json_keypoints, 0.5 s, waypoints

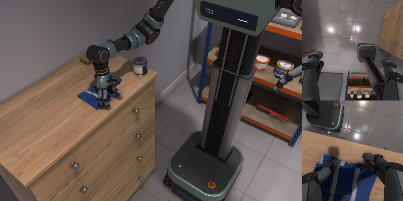R 463 -342 19, 0 13 -99, 96 28 3, 57, tips 0 -38 145, 12 35 146, -12 38 146. L 411 362 376, 0 0 -100, 0 -100 0, 126, tips 0 75 145, 12 -74 147, -12 -74 147. Camera 1059 356 854, -58 -45 -68, -60 80 -1
{"right": {"points": [463.2, -358.0, 137.6, 425.7, -353.2, 17.3, 499.9, -331.5, 19.9], "thumb": [0.0, -37.8, 145.0], "index": [11.5, 35.2, 146.3], "middle": [-11.5, 38.0, 146.2]}, "left": {"points": [411.4, 362.3, 496.4, 411.2, 289.2, 376.5, 411.2, 435.3, 376.4], "thumb": [0.0, 75.2, 145.4], "index": [11.5, -74.1, 146.5], "middle": [-11.5, -74.1, 146.5]}}

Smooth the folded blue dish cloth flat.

{"right": {"points": [466.3, -356.9, 134.7, 430.7, -351.6, 14.3, 501.7, -330.8, 17.1], "thumb": [0.0, -39.2, 144.7], "index": [11.5, 34.5, 146.3], "middle": [-11.5, 36.7, 146.2]}, "left": {"points": [411.3, 361.9, 496.6, 411.2, 288.8, 376.6, 411.2, 434.9, 376.6]}}
